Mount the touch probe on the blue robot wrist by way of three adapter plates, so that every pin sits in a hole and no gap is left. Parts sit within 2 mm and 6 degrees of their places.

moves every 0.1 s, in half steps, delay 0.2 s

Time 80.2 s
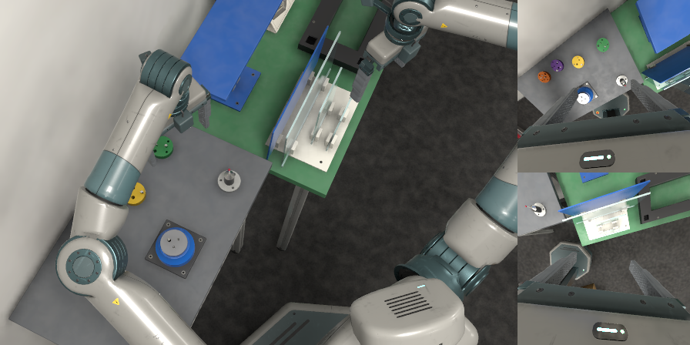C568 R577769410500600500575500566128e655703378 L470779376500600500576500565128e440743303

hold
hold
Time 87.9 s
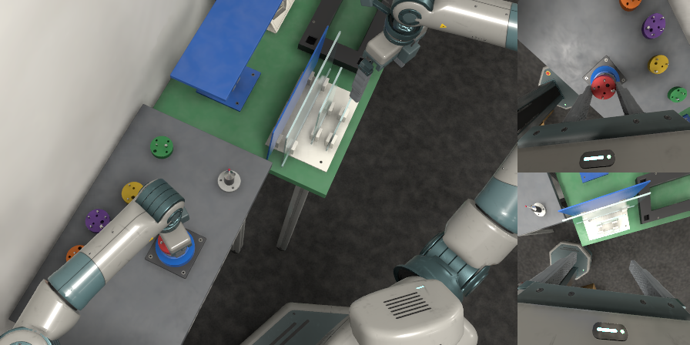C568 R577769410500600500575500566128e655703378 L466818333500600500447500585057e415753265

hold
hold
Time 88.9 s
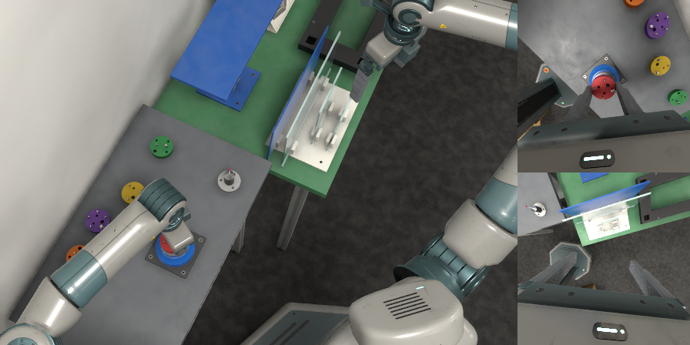C568 R577769410500600500575500566128e655703378 L467820334500600500444500583057e415754266

L500510500
L499512498
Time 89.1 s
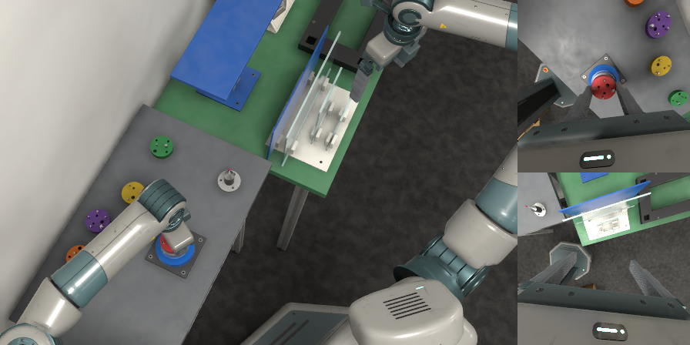C568 R577769410500600500575500566128e655703378 L467821334500600500444500583057e415755266

L501512497
L501514497
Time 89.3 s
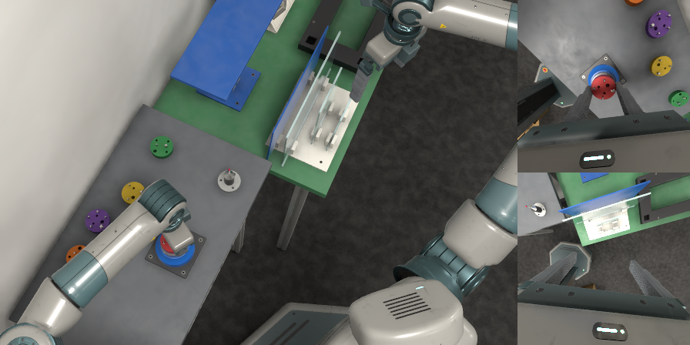C568 R577769410500600500575500566128e655703378 L467822335500600500444500583057e415755266

L501510497
hold
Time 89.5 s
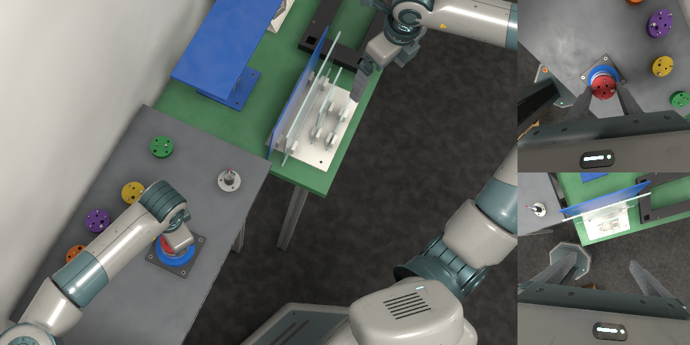C568 R577769410500600500575500566128e655703378 L467823335500600500444500583057e415756266

hold
L499504498500500500523
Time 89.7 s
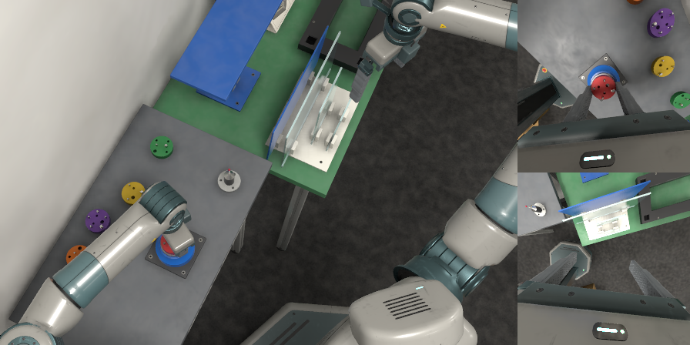C568 R576769410500600500575500566128e655703378 L467824335500600500444500583057e415757266

hold
hold
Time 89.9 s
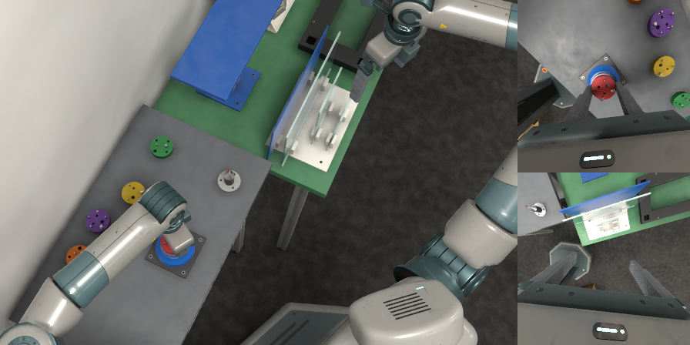C568 R577769410500600500575500566128e655703378 L467824335500600500444500583057e415757266

hold
L500498496
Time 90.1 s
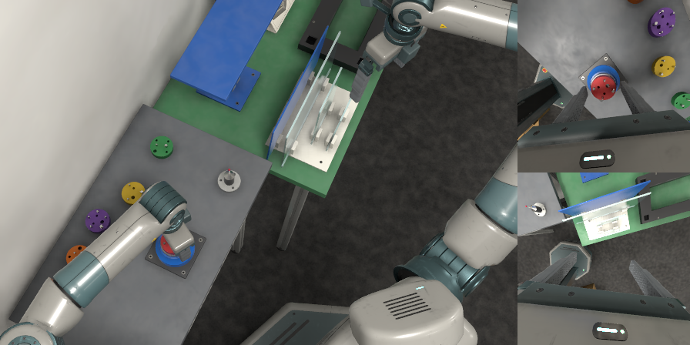C568 R577769410500600500575500566128e655703378 L467825335500600500444500583080e415757266

hold
hold
hold
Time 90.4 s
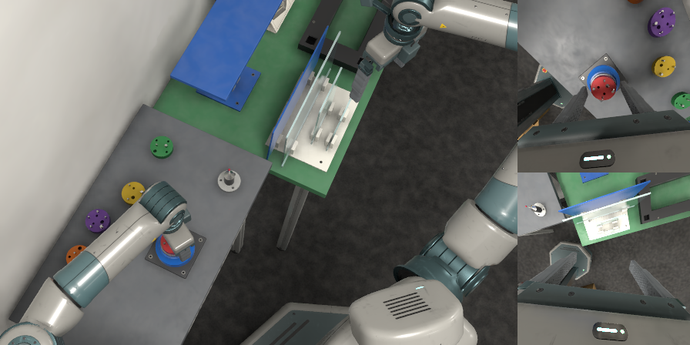C568 R577769410500600500575500566128e655703378 L467825335500600500444500583080e415757266

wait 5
L499486498500498500500e499488498
L498472501500496500500e503480501
L496448517500490500500e508466510
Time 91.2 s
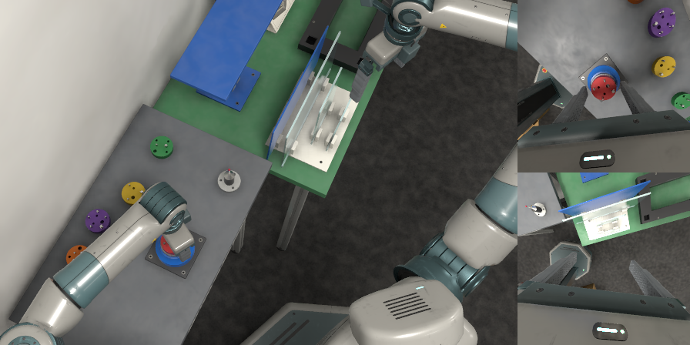C568 R577769410500600500575500566128e655703378 L467825335500600500444500583080e415757266

L492432538500484500500e514460524
L485436573500478500500
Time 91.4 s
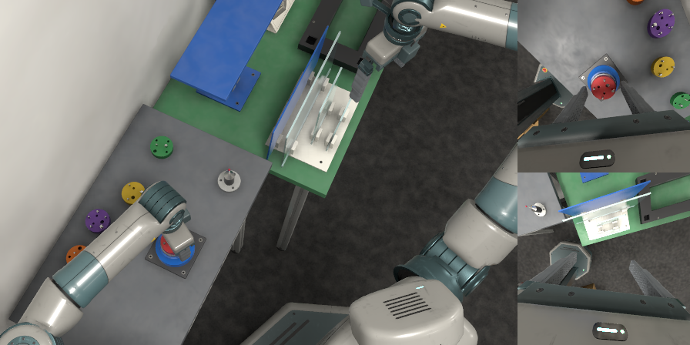C568 R576769410500600500575500566128e655703378 L466823335500600500443500582080e415756266

L478456604500474500500
L475484627500472500500
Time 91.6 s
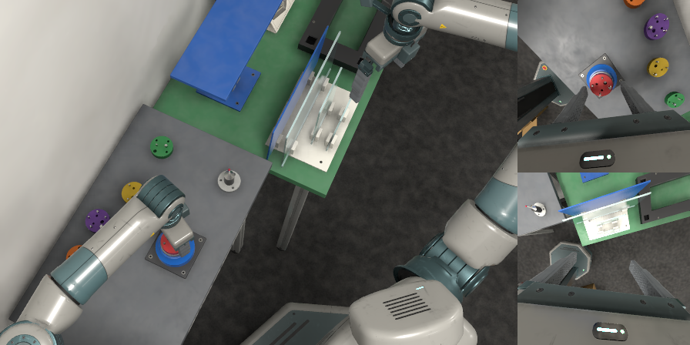C568 R577769410500600500575500566128e655703378 L466819337500600500440500580080e416753268

L474504636500470500500
L475520638501470502500
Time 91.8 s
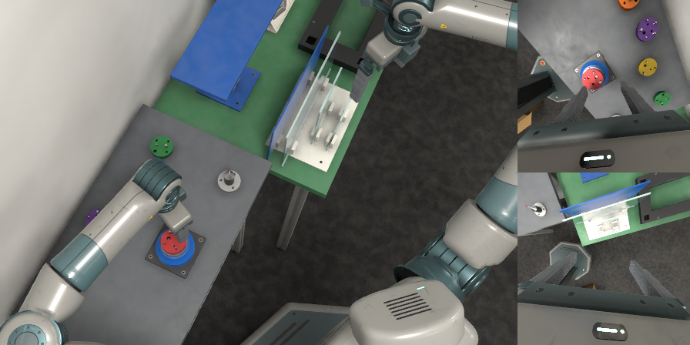C568 R577769410500600500575500566128e655703379 L464814345500600500435500576080e418750273

L475532638503470501500
L474540636503470503500
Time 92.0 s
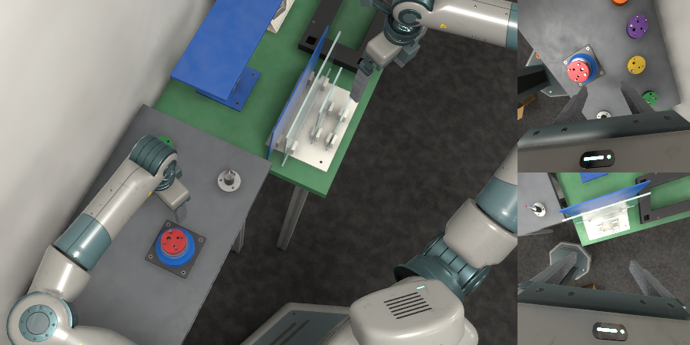C568 R577769410500600500575500566128e655703379 L462814356501600499429501570080e422750280

L473546634503470501500
L471552629503470503500
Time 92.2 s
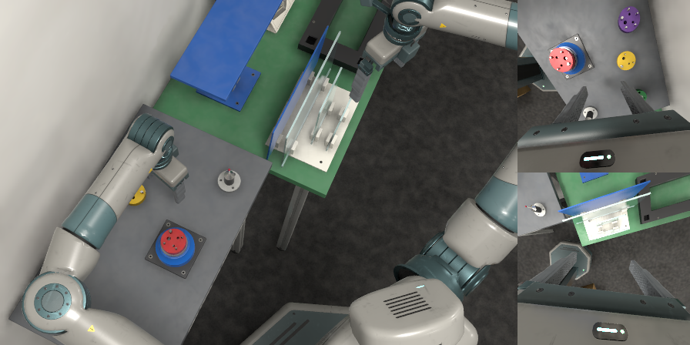C568 R577769410500600500575500566128e655703379 L460816367501600499423501564080e427752289

L472558620503472503500
L476558599503476503500
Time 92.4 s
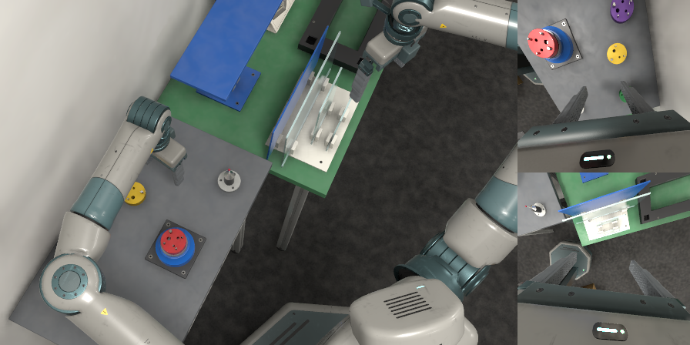C568 R577769410500600500575500566128e655703379 L458819379501600499418502557080e432754297

L482554577503482503500
L488542548503488501500
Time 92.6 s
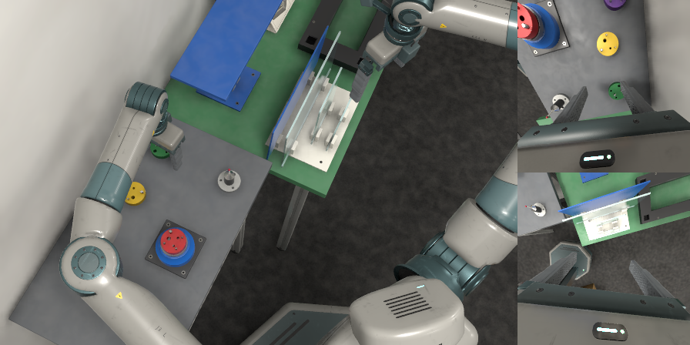C568 R577769410500600500575500566128e655703378 L456824389501600499414502550080e439757305

L494530526503492501500
hold
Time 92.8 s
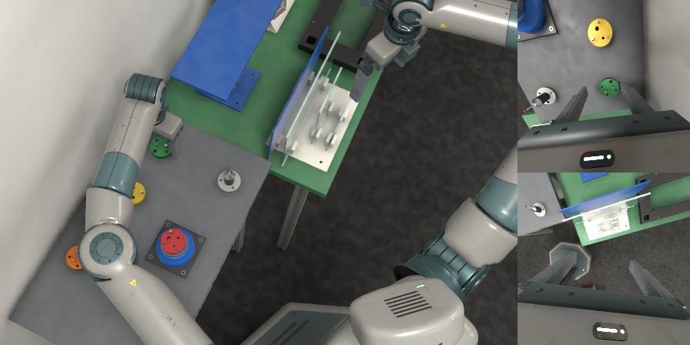C568 R577769410500600500575500566128e655702378 L454829396501600499411501545080e445761311

hold
hold
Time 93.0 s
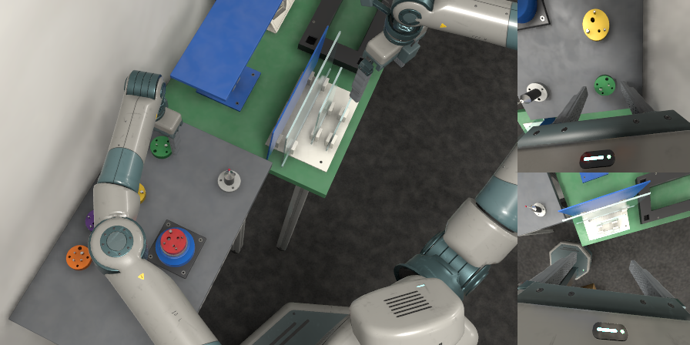C568 R577769410500600500575500566128e655702378 L453832399501600499410501543080e448763314

L501500497501500502500
hold
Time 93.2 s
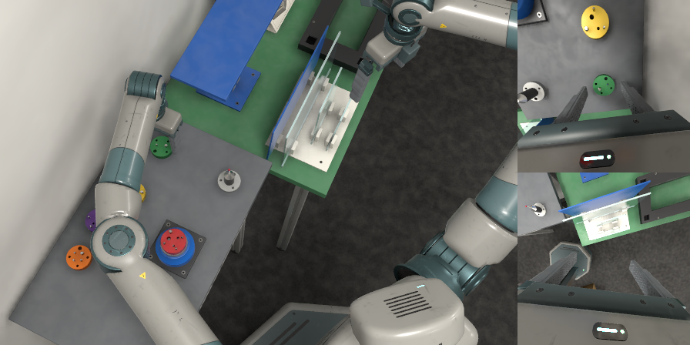C568 R577769410500600500575500566128e655702378 L453832400501600500409501542080e448763314

hold
L499508498
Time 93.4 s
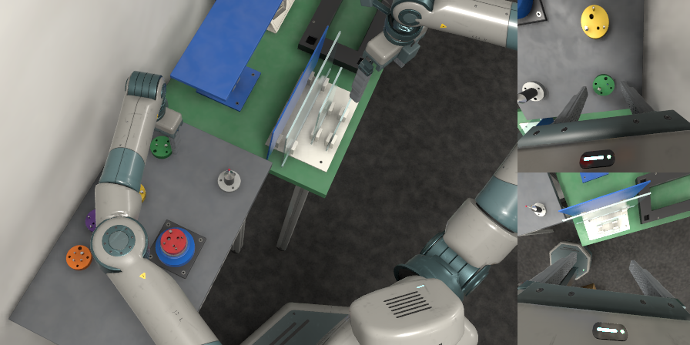C568 R577769410500600500575500566128e655702378 L453833400500600500409500542080e448763314

L501518497
L500532496
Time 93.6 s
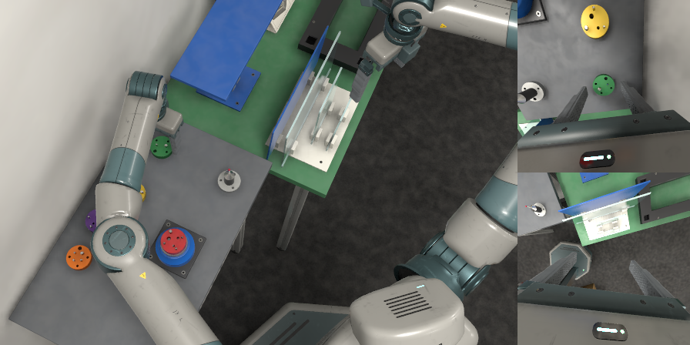C568 R577769410500600500575500566128e655702378 L453833400500600500409500542080e448763314

L500538496
L500534496
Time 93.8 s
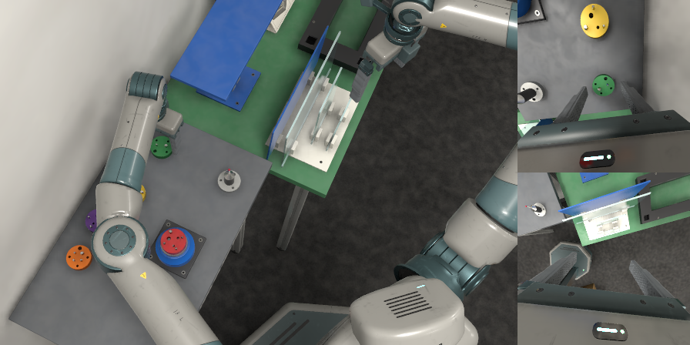C568 R577769410500600500575500566128e656702378 L453834400500600500409500542080e448764314

L501524497
hold
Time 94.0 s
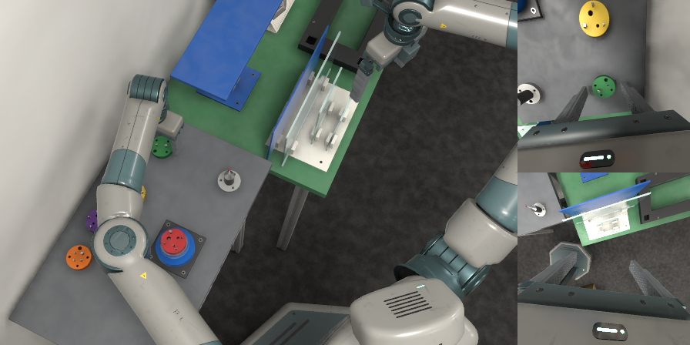C568 R577769410500600500575500566128e655702378 L453837400500600500409500542080e448766314

hold
hold
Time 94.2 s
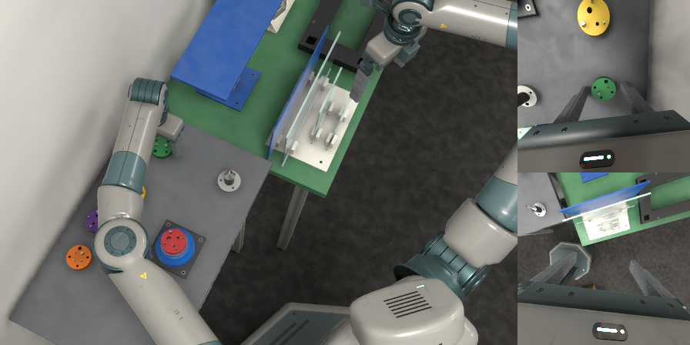C568 R577769410500600500575500566128e655702378 L453840400500600500409500542080e448767314

L501498497500500500466
hold
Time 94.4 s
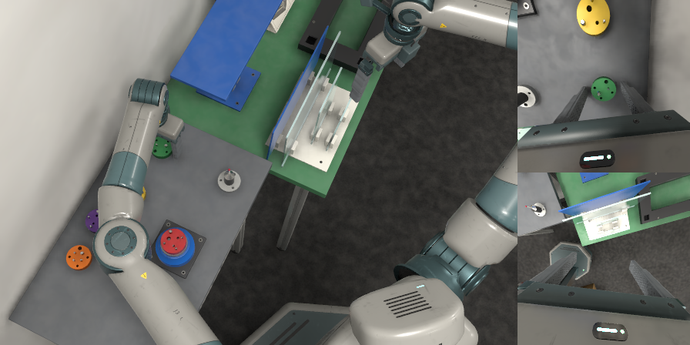C568 R577769410500600500575500566128e656702378 L453840400500600500409500542080e448767314

hold
hold
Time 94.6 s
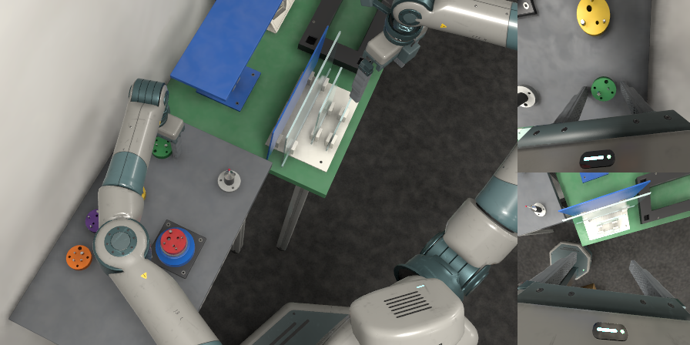C568 R577769410500600500575500566128e656702378 L453840400500600500409500542065e448767314

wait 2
L500488496500508500500
L502474490500518500500
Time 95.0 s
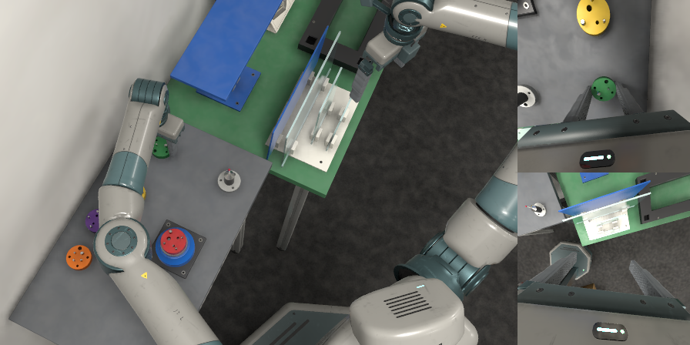C568 R577769410500600500575500566128e655702378 L453840400500600500409500542057e448767314

L507452471500538500500
L511436448502556499500
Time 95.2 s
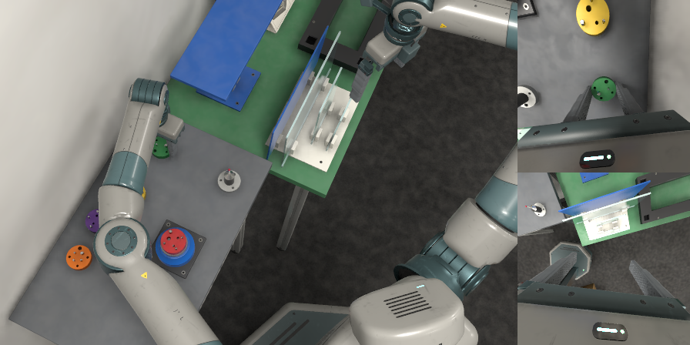C568 R577769410500600500575500566128e655703378 L453840400500600499410500544057e448767314

L515426422502574499500
L517426400499584498500
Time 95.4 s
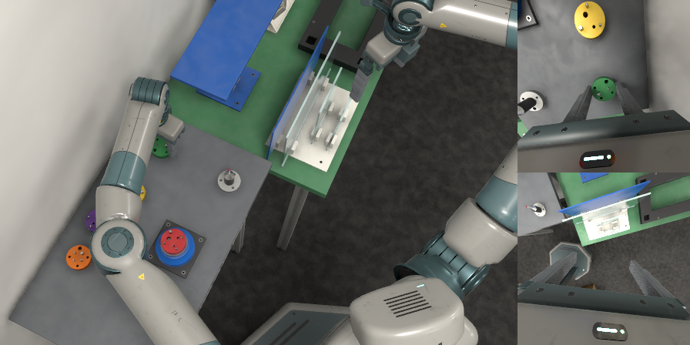C568 R577769411500600500575500566128e656703378 L454836398499600500415500553057e447766313

L518432386497590499500
L521440379497594499500e436462418
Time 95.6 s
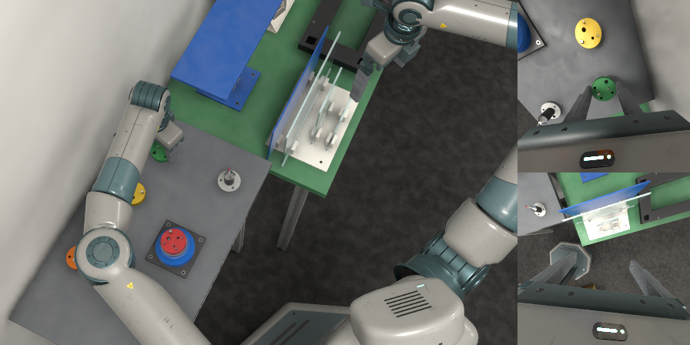C568 R577769410500600500575500566128e656702378 L455830392499600501428499570057e442762308

L522446376497594499500
L521452374497596499500
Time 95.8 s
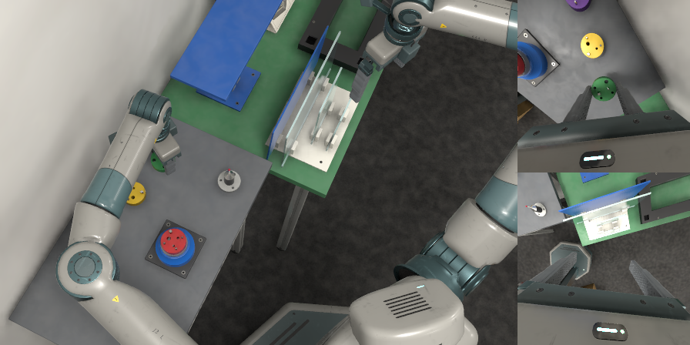C568 R576769410500600500575500566128e656703378 L457825383499600501448499585057e435759302

L521454374497594499500
L521458372497594499500
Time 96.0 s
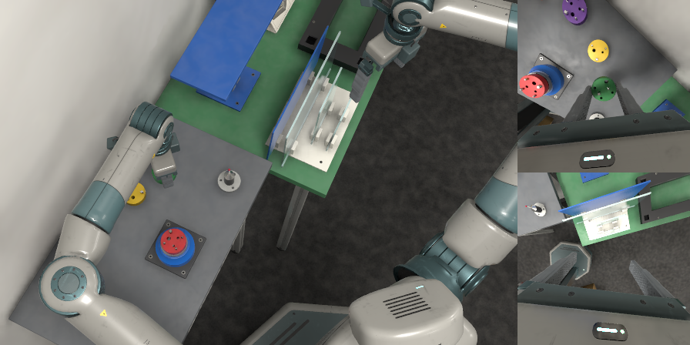C568 R577769410500600500575500566128e655703378 L459821373499600501472499596057e430756294

L521460372497594499500
L521466372497592499500
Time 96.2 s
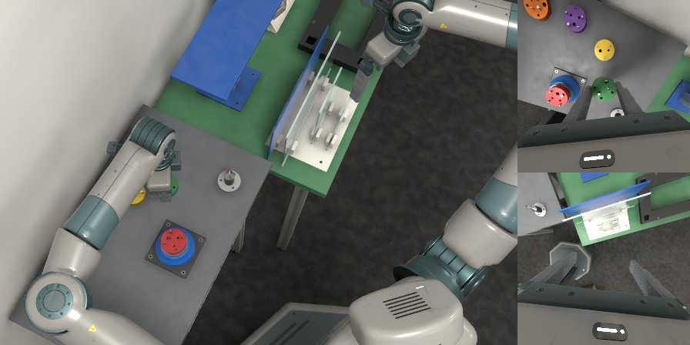C568 R577769410500600500575500566128e655703378 L461818364499600501499499600057e426754287

L522476380498586501500
L520488392498576501500
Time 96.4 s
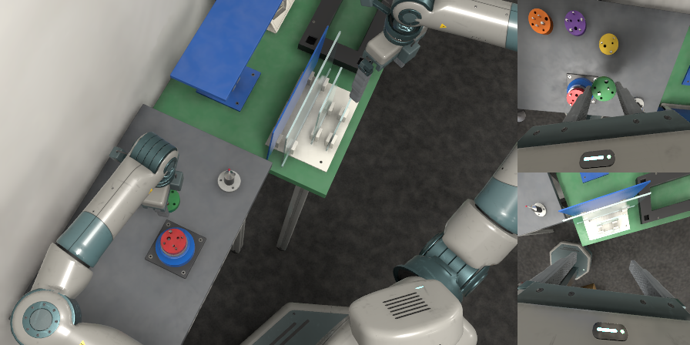C568 R577769410500600500575500566128e655703378 L462814353499600501525499597057e422753280

L517502415497564499500e477508451
L513514438497550499500e484512466
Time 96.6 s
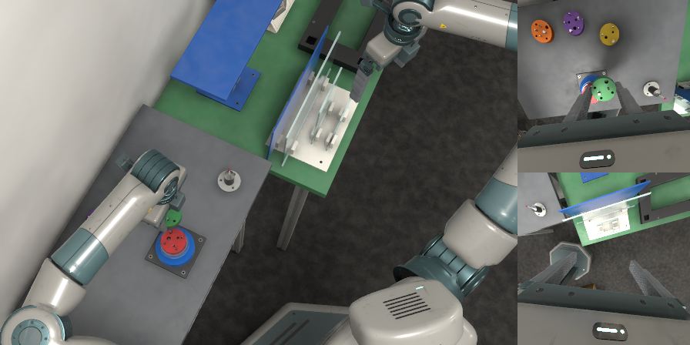C568 R577769410500600500575500566128e655703378 L464813344499600501547499588057e419752273

L507518465497534499500
L503518481500520500500
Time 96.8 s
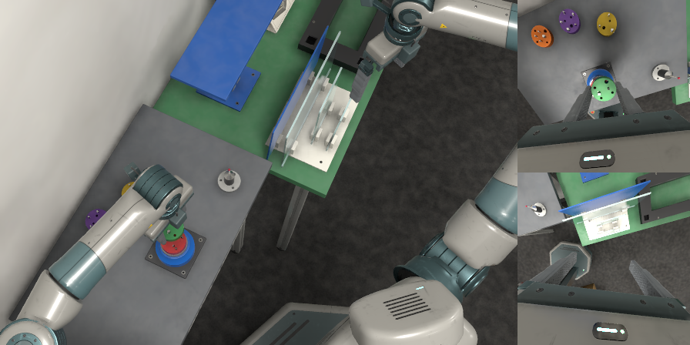C568 R577769410500600500575500566128e655703378 L465813337499600501562500579057e416753269

L501510491500510500500
L500504496
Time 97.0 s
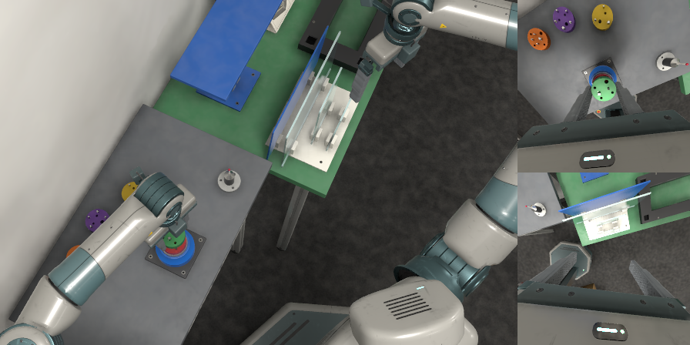C568 R577769410500600500575500566128e655703379 L466815334500600500569500572057e415754267

hold
hold
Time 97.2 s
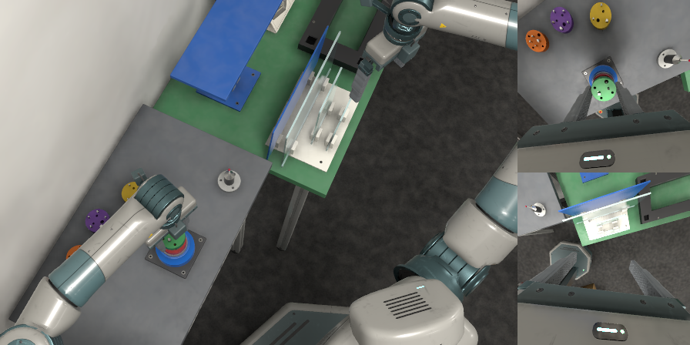C568 R576769410500600500575500566128e655703379 L466816334500600501571500571057e415755266

L500502496
L500508496
L500512496
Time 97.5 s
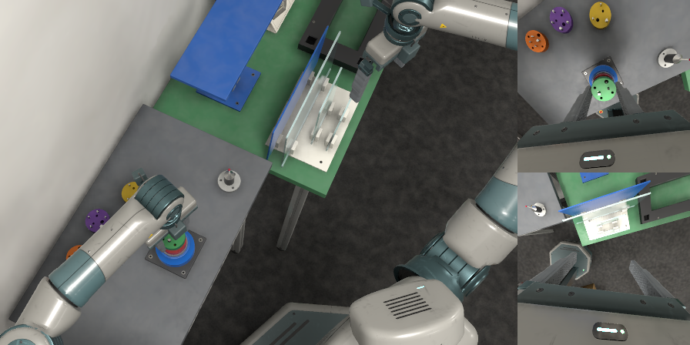C568 R577769410500600500575500566128e655703379 L466816334500600501571500570057e415755266

L498514496
L498512496
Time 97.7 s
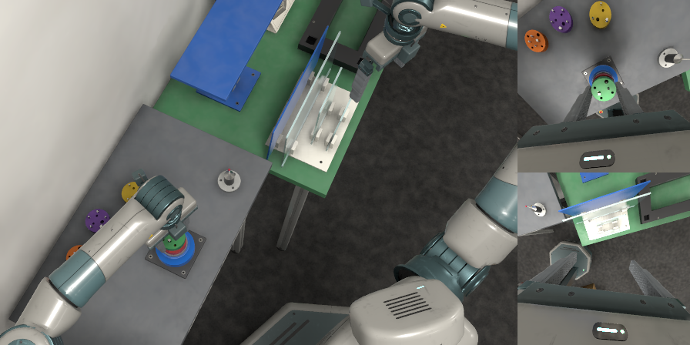C568 R577769410500600500575500566128e655703379 L466817334500600500571500570057e415755266

L501512497
L501510497
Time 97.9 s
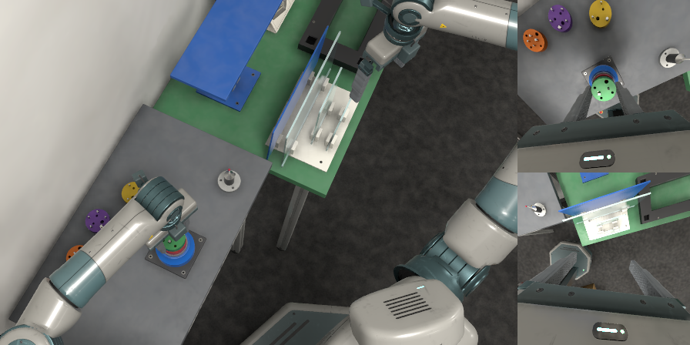C568 R577769410500600500575500566128e655703379 L466818334500600500571500570057e415756266

L501512497
L501510497
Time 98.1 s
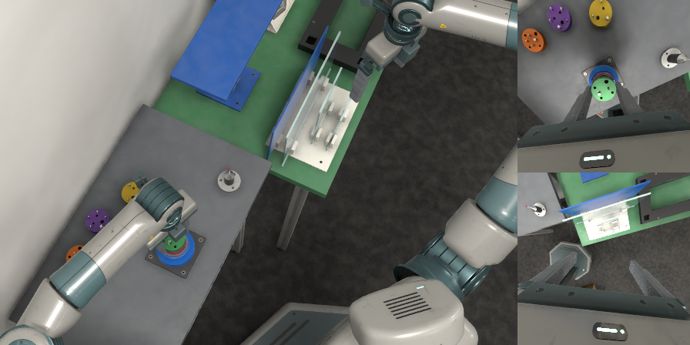C568 R577769410500600500575500566128e655703379 L466819334500600500571500570057e415757266

L498510496
L499506498
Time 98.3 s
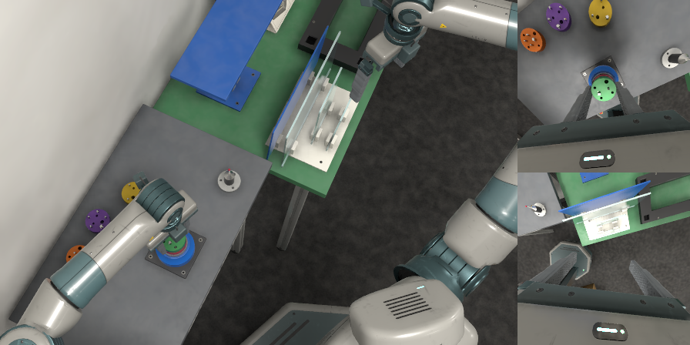C568 R577769410500600500575500566128e655703379 L466820334500600500571500570057e415757266

hold
hold
